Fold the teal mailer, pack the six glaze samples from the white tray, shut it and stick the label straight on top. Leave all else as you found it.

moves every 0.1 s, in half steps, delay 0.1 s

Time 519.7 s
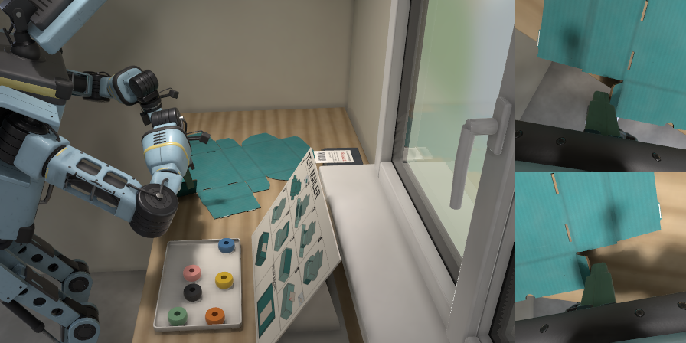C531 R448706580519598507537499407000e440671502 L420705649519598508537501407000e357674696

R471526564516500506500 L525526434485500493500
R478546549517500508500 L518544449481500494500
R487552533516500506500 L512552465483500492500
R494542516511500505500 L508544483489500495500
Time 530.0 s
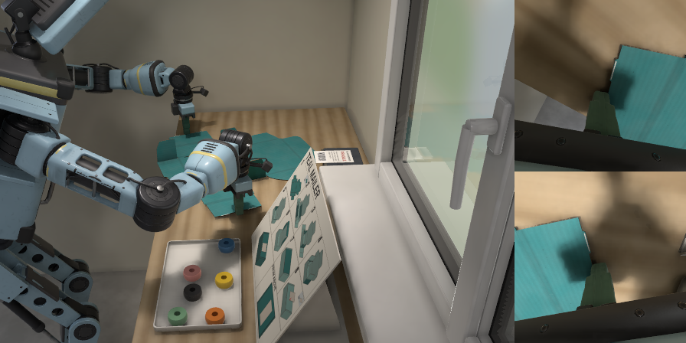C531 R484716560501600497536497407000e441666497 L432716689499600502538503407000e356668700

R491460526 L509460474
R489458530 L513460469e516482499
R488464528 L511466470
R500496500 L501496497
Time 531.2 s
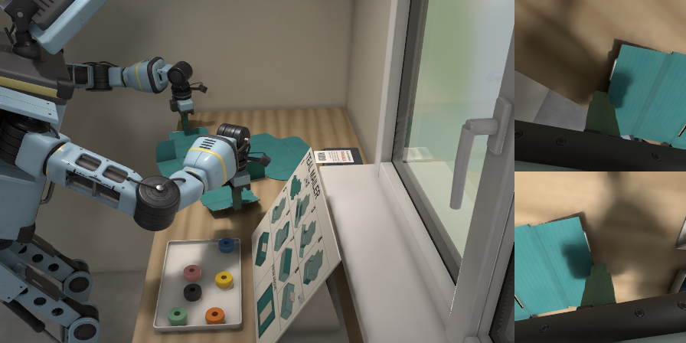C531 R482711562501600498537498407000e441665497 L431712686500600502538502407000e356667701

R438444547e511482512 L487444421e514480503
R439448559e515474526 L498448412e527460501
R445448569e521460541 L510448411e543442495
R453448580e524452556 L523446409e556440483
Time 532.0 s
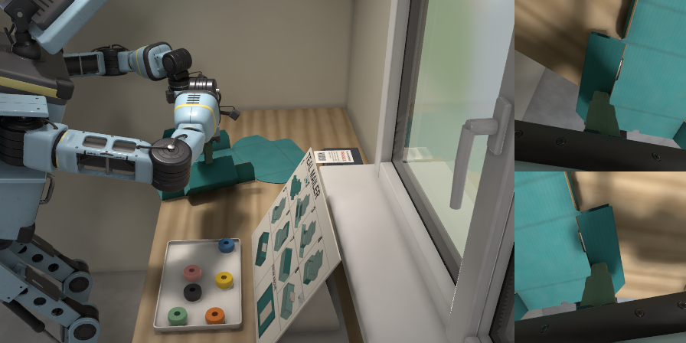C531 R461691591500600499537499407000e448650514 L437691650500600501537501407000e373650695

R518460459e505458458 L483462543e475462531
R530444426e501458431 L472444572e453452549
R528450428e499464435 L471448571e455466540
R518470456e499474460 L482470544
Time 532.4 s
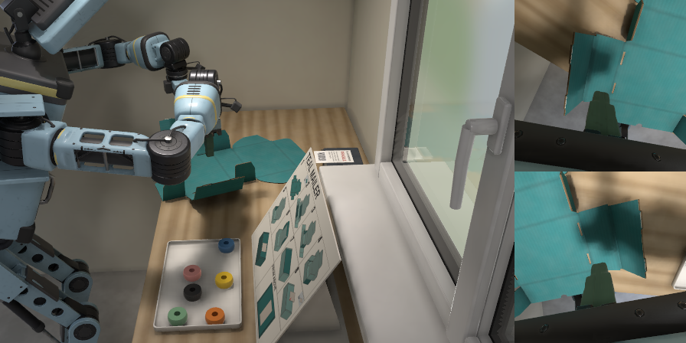C531 R464682583500600500537500407000e449644511 L433682658501600501537500407000e371644698

R507490485 L494490516
hold
R502498499
L500500500
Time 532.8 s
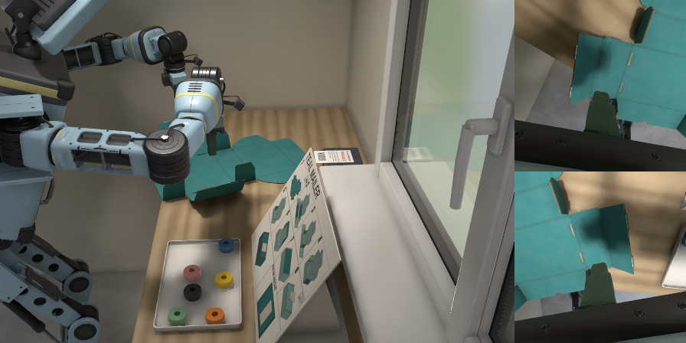C531 R466680579500600500537500407000e449640506 L432680662500600500537500407000e367642701

hold
hold
R499500498
hold
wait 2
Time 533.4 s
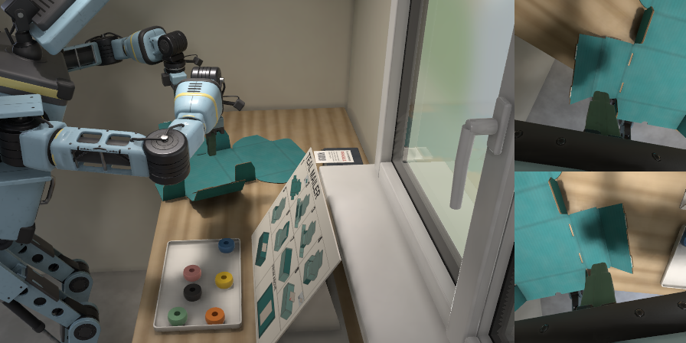C531 R466679579500600500537500407000e449640505 L432680662500600501537500407000e368642701

R491512543503500493540 L540518499502500496528
R480524588505500489540 L580534496503500491500
R476532606505500487540 L598544494503500491500
R478534602505500487540 L599544496503498491500
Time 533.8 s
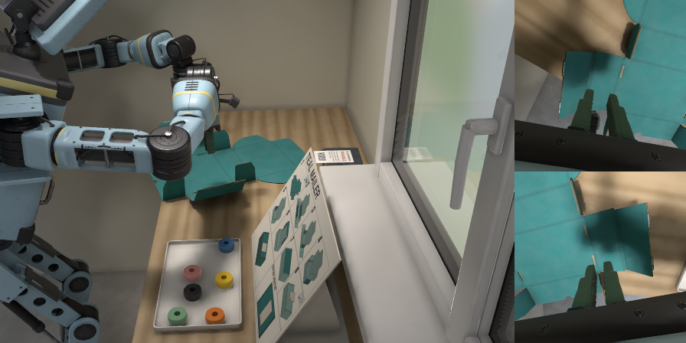C531 R463683591505600502537500407019e450642512 L443684662504600502537500407027e372643697

R478550588505498489540e494518572 L598542494505500489500e552506445
R484570572504500492540e491526557 L593542495505500487500e548504443
R492592549504500495535 L577550496e537512448
R497604531 L555562499503500493500
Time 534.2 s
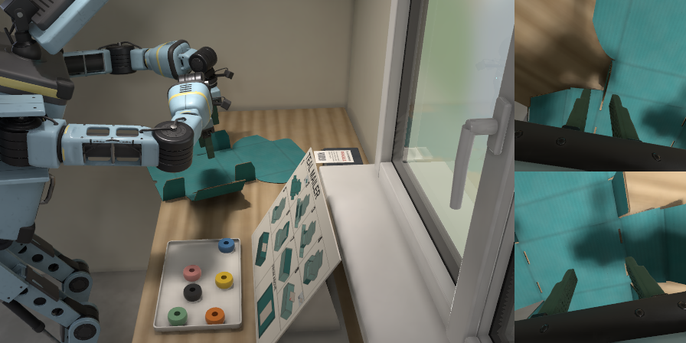C531 R459695609512599505537500407077e448646528 L463694660511599505538500407028e383645685

R500604517 L533566502
R500592510 L517562503
R501564504 L507540503
R498534501
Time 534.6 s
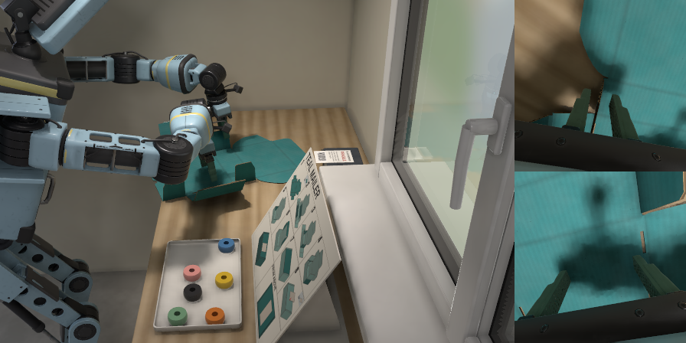C531 R459716612512599505537500407090e445657532 L469707661512599505538500407028e388650678

R499520498
R499522498
R499524498
R499524498498500501500
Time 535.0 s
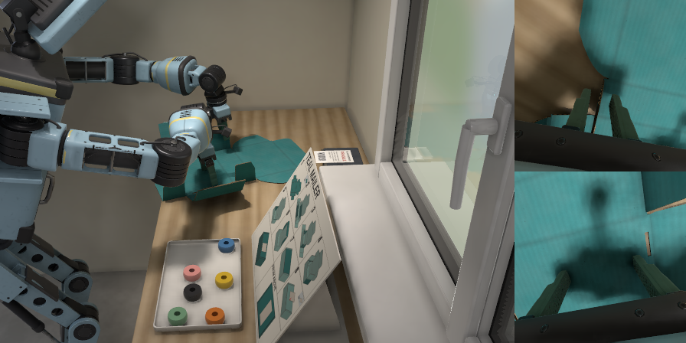C531 R459718612514599506537500407090e445659533 L469707660513599506538500407028e388651678

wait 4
L504500502
hold
L504500502
hold
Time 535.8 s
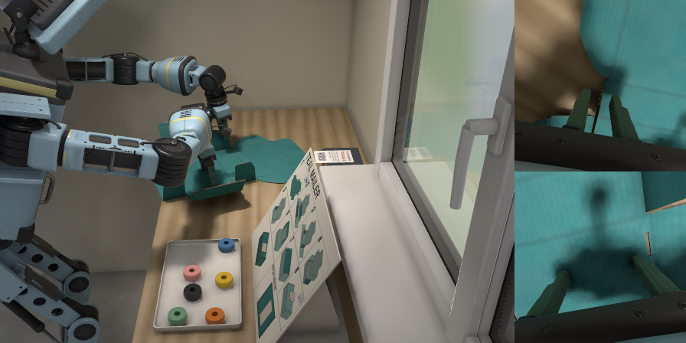C531 R459718612514599505537500407090e445659533 L469707661513599506538500407028e388651677

hold
hold
L503500501500500500472
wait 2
L501502502
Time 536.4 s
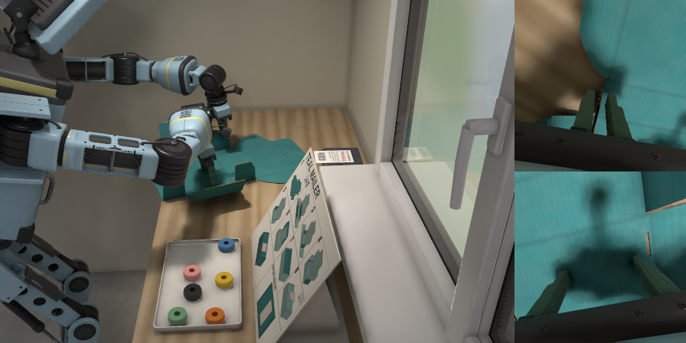C531 R459718612513599505537500407090e445659533 L469707661513599506538500407010e388651677

hold
hold
hold
hold
L481488496503500501507
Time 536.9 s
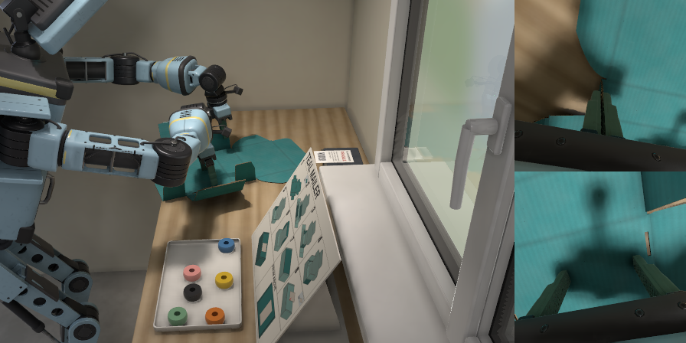C531 R459718612513599505538500407090e445659533 L469707660514599505538499407002e388651678

L461474485
L446470478
L443480476498502504507e473494538
Re499504498 L441490475498502501500
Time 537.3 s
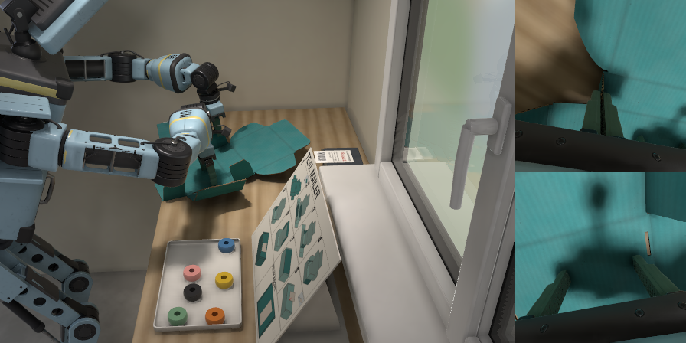C531 R458718613513599505539500408090e445659533 L463703658515599507539501408003e383651684

L443502473502502496500
L451510478505502487500
R504524495 L458518481510502479500
L462524483512502475500
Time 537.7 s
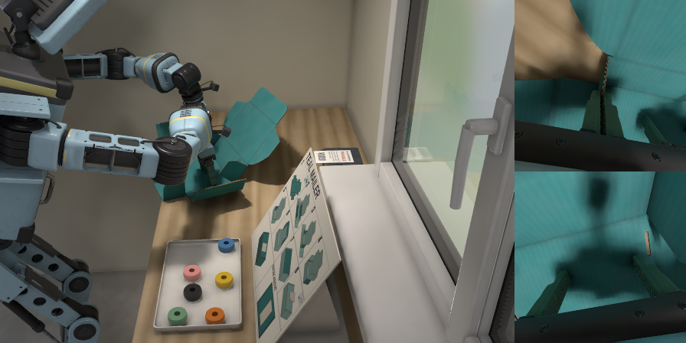C531 R458718613513599505539500408090e445658533 L452701653522597510539500408003e376652691

L465530485512502472500
L468536485512502472500
L472540488512502475500
L483530492507502485500
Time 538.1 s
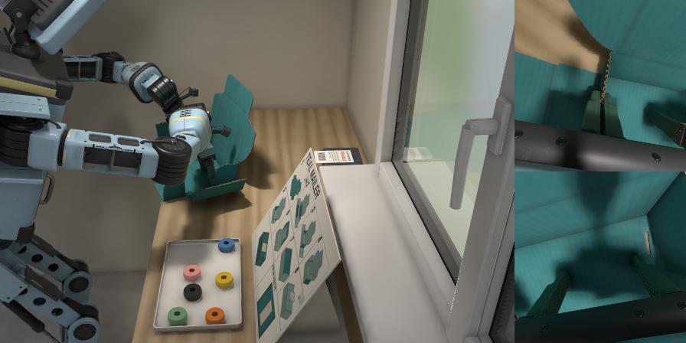C531 R458718613513599506539500408090e445658533 L445705650544588518539500408003e369657697

L493518497
hold
hold
R494476487503502493460
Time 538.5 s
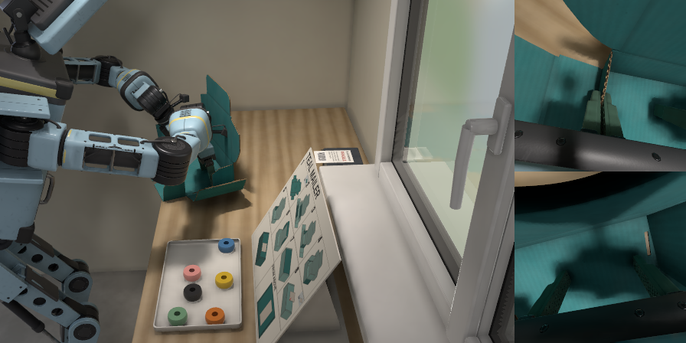C531 R458718613513599506539500408090e445658533 L442708649550584521538500408003e366659697

R483430478506500484460
R475398466512498475460e519454446
R467406452513498467464e516456435
R466432436518500459500e510472426
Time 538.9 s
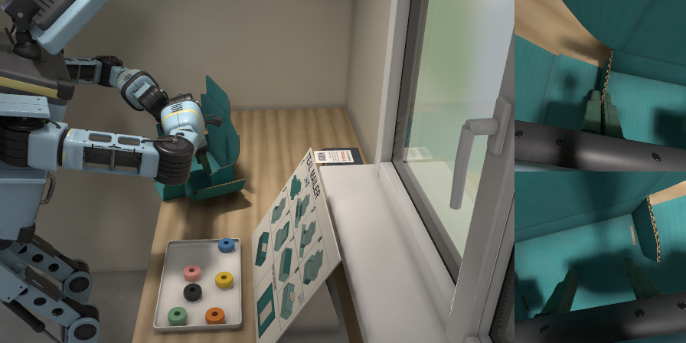C531 R455705608524597510539500408057e447653526 L443708649550584521538500407002e367659697

R466454426521500452500
R466470422521500449500
R464482426521500449500
R466516443518500456500
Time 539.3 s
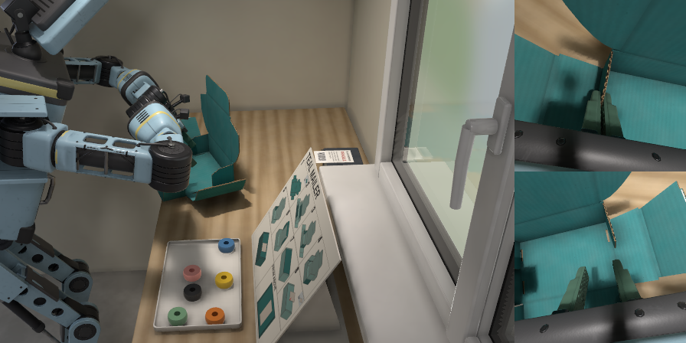C531 R448693593555580523540500408036e448650510 L443708649550584521538500407002e366659698

R470548463517500464500e484550484
R480564482510500476500e485550496
R494564495505500487500e487542502
R500564500503500491500e487538502
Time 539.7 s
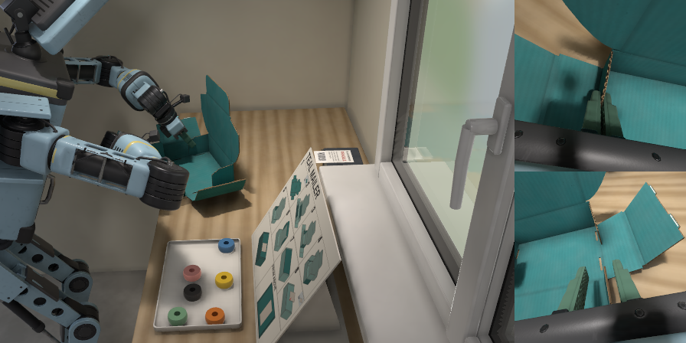C531 R441701584574560532540500408036e445659504 L443708649550584521538500407002e366659697

R500560500504500492500e487534502
R500536500
R500514500
hold
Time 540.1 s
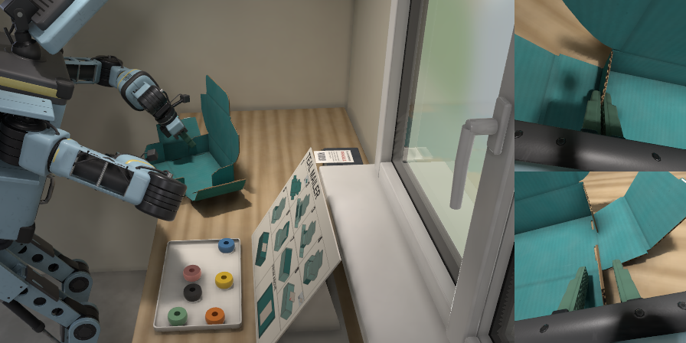C531 R441712584577554534540501408036e443666505 L443708649550584521538500407002e366659697

hold
R502502499499500498464
hold
R500500500
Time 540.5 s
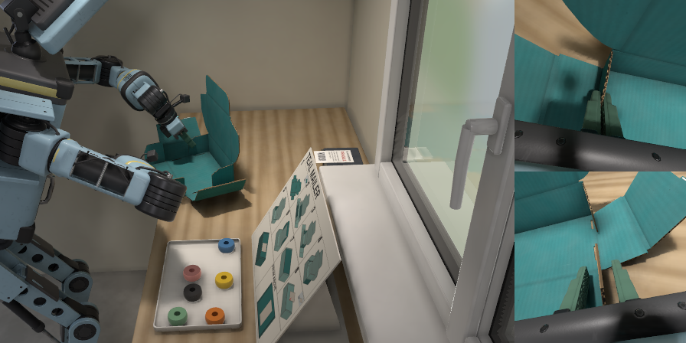C531 R441712584577554534540500408026e443666505 L443708649550584521538500407002e366659697

hold
hold
hold
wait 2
R506502501489502522500
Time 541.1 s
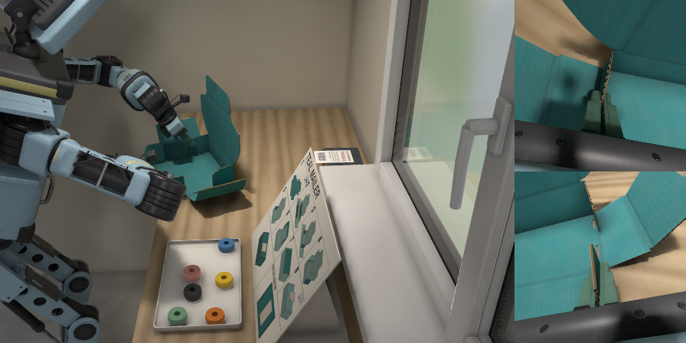C531 R441712585577554534540500408002e443666505 L443708649550584520537500407002e366659697

R510500500480502545500
R511500502477502555500e515450490
R511502502476502553500e516452499
R511504502474502554500
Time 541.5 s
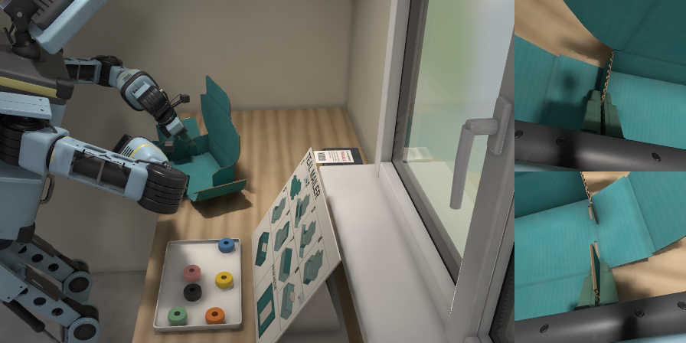C531 R443712585557579525540500408002e445659503 L443708649550584520537500407002e366659697

R509504503474502554500
R509506503474502554500
R509508503474502554500
R509508503474502554500
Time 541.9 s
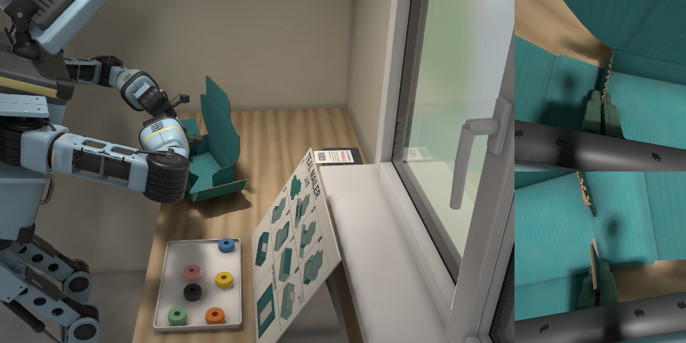C531 R445712586521597509540500408002e447652505 L443708649550584520537500407003e366659697

R508510502474502554500
R508510502474500554500
R507512503476500553500e500508560
R506512501478500546500
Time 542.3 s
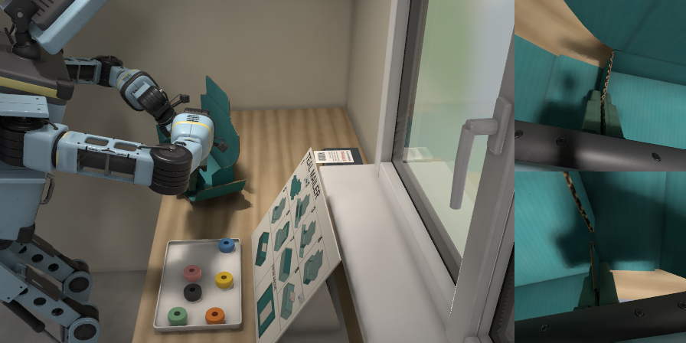C531 R447713587481598492540500408002e448653514 L443708649550584520537500407003e366659697

R503512501483500538500
R503514501483500536500
R502514499484500533500
R500510500489500520500
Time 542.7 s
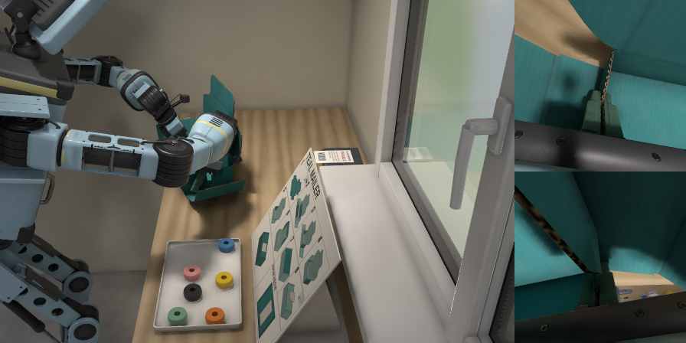C531 R448715588453586480539500408002e447656526 L443708649550584520537500407003e366659698

hold
R498512497
hold
L499508503498498501540
L499508503498498501540
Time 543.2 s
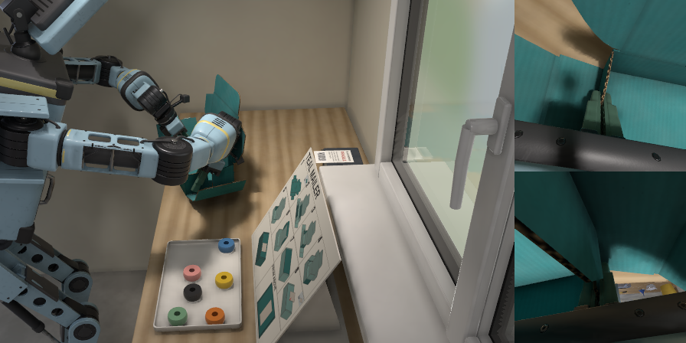C531 R449715588452585479539500408002e446656529 L443708649550584520537500407003e367659697

L501506502501500502540
hold
L503500501
hold
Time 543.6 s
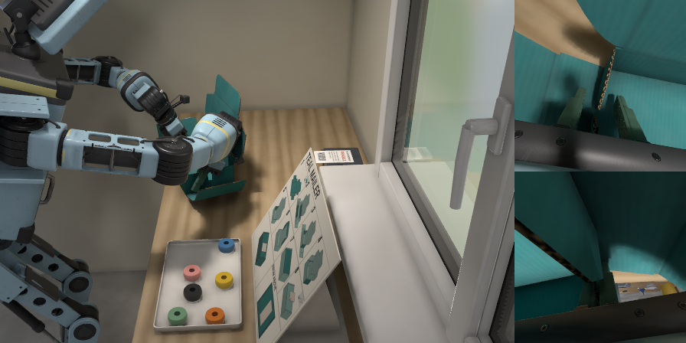C531 R449715588451585479539500408002e446656529 L442709649549584521537501407045e366660697

L500498500
L489478495e499484506
L477454491498498501500e500472510
L477444494493498512500
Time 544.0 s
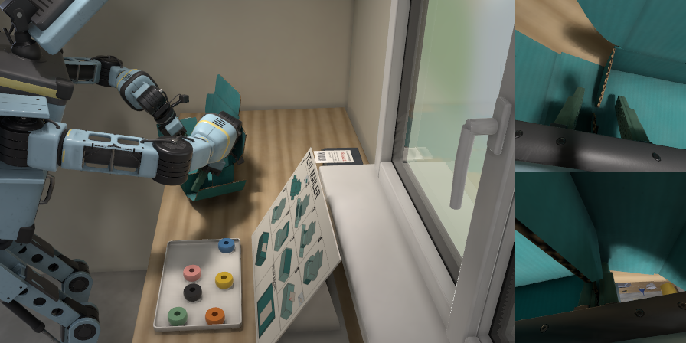C531 R449715588451585479539500408002e446656529 L441707649549585520537501407045e366658698

L484450499487500523500
L493454505483500531500
L495460511479500534500
L492462520479500534500
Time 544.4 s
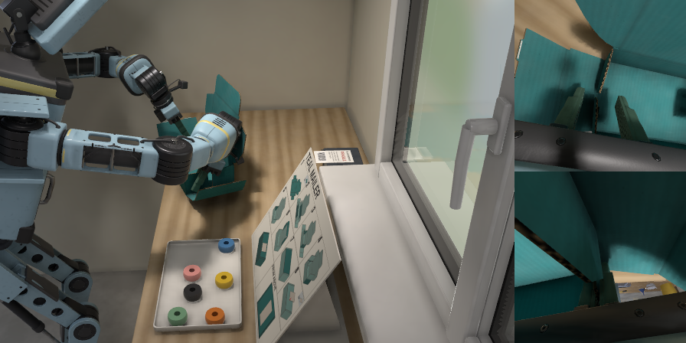C531 R449715588451585479539500408002e446656529 L437696648537592514538498408045e367652699

L487464533478500532500
L476476560480500524500
L464490585481500515500
L457500600482500510500e421492547
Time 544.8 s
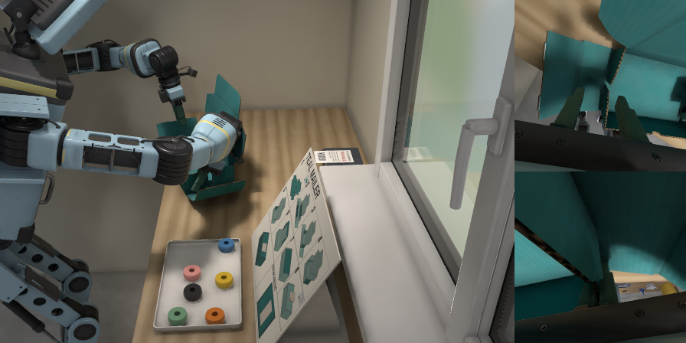C531 R449715588451585479539500408002e446656529 L434688656516599498539492408045e364648702

L457502600483502507500
L458508599483502504500
L464520592482502502500
L477554559480500499500
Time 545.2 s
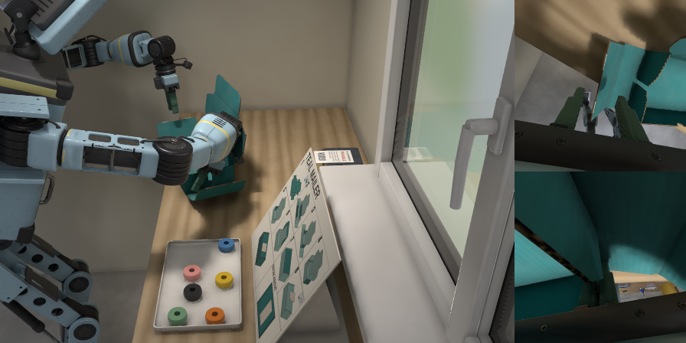C531 R449715588451585479539500408002e446656529 L424689677511598485539482409045e347647711

L497584517477500494500
L517576469474500491500
L534544436475500488500e510530490
L537508424472500488500e515520490
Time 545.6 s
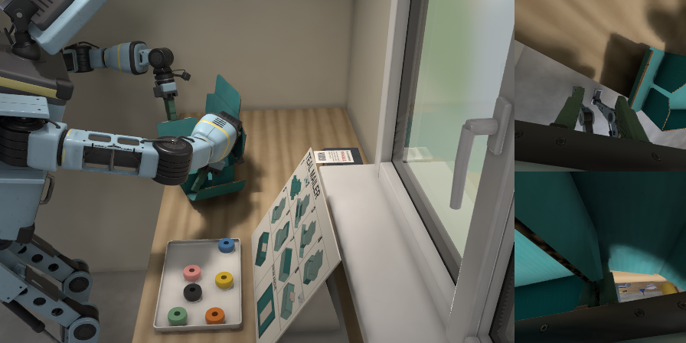C531 R449715588451585479539500408002e446656529 L422702682514594468537465414045e339654712

L534486426467500487500
L532476427463500484500
L530478431464500483500
L532482430465500485500
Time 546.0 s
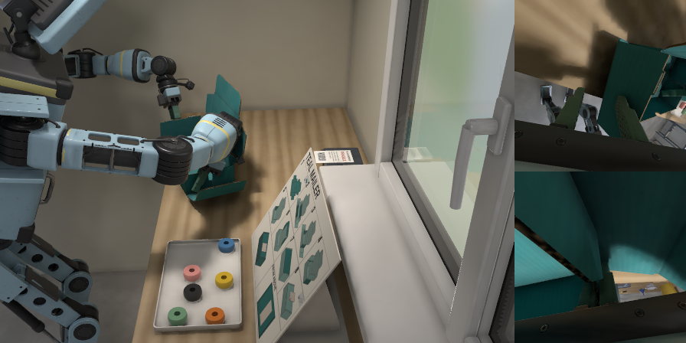C531 R449715588451585479539500408002e446656529 L429701666523582447533443425045e341658710

L535492423469500487500
L532508427487500495500
L528520438503500501500e539508483
L519524458519496504500
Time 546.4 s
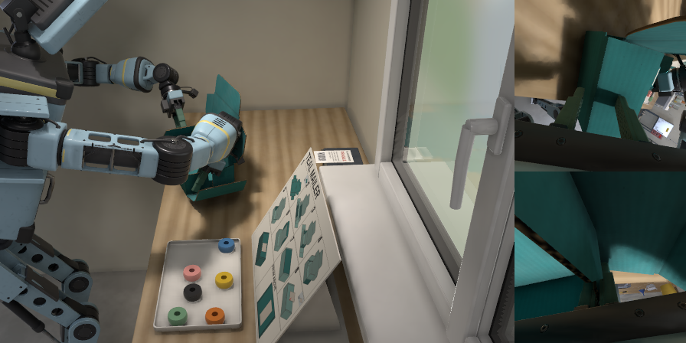C531 R449715588452585479539500408002e446656529 L436699650530568433527427438045e345665707

L511520478532492505500
L509512492537490501500
L507508495539490500500
L506508498539490497500
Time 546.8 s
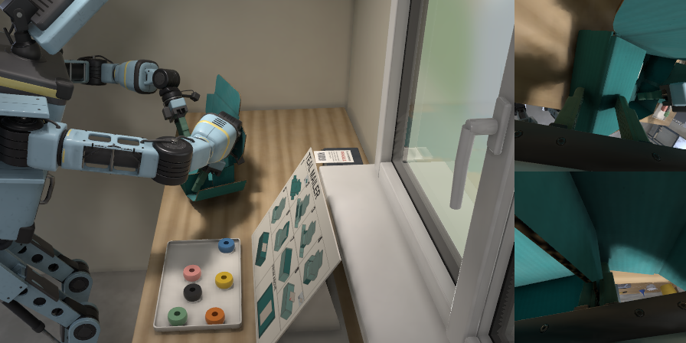C531 R449715588452585479539500408002e446656529 L439702644532580449532441426045e352662705

L506508498538490496500
L507508500537490494500
L507508500538490491500
L506510501538492491500
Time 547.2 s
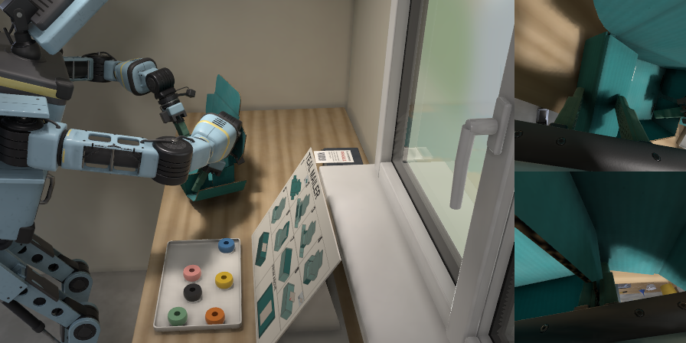C531 R449715588452585479539500408002e446656529 L440703643538590476536462415045e358658703

L506510501538494491500
L504514499536496490500
L504518499535496488500
L501530509534496489500
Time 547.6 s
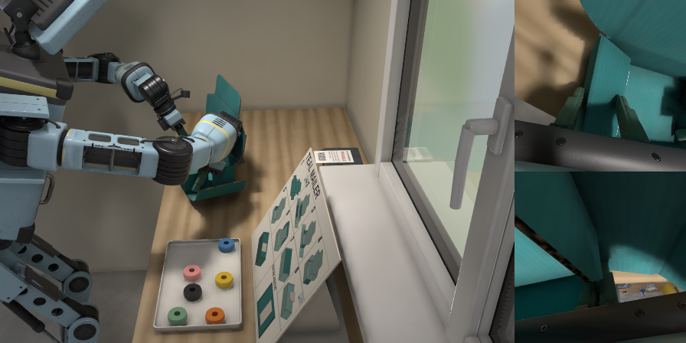C531 R449715588452585479539500408002e446656529 L440705643545589504539484409045e365658699

L499540516529498492500e513510487
L496532515518500498500
L500512507
hold
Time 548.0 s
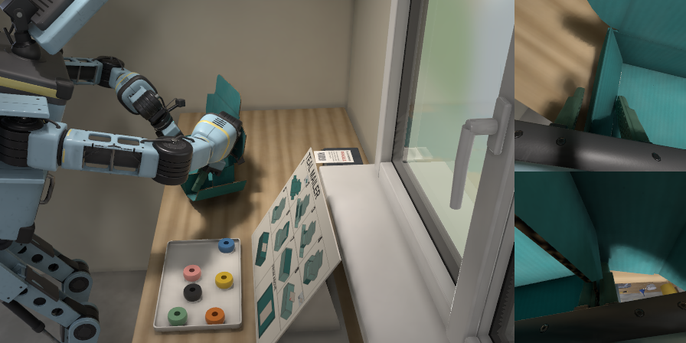C531 R449715588451585479539500408002e446656529 L440710645551583522540500408045e368660696

hold
L498510508498500501463
L496514515
L496512515
